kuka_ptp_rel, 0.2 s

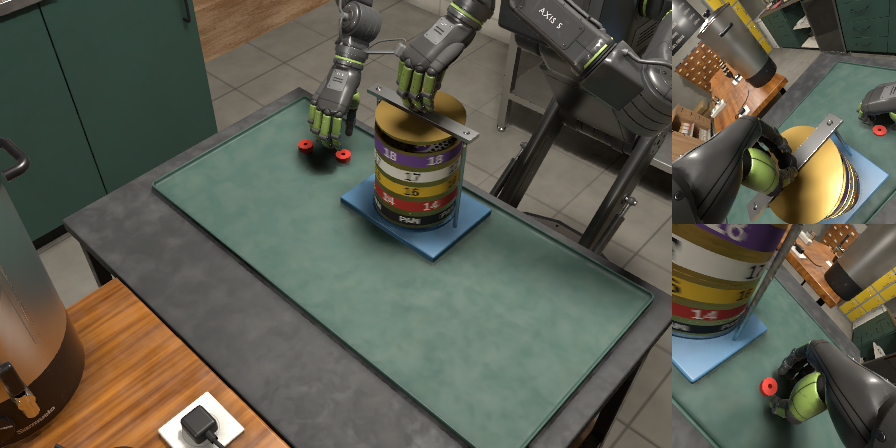R joints 106 51 -124 113 56 -43 63, 504 -194 62, 0 0 -100, 96 29 0, 33, tips 15 23 124, 21 71 125, 4 71 125, -13 71 121, -28 74 109. L joints 87 19 -62 100 58 -97 56, 512 7 257, 1 -2 -100, -97 25 -2, 18, tips 15 -30 124, 21 -63 126, 4 -63 125, -13 -56 122, -27 -58 109. Torso joints 406. Camera 1241 614 899, -47 -54 -70, -73 68 -3

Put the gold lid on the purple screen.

R: PTP_REL {A1 -0.06, A2 -0.03, A3 -0.01, A4 -0.07, A5 -0.03, A6 0.05, A7 0.00}
R: GRIP(33.3)
L: PTP_REL {A1 -0.61, A2 0.12, A3 -0.33, A4 0.04, A5 -0.53, A6 0.54, A7 -0.03}
L: GRIP(3.2)
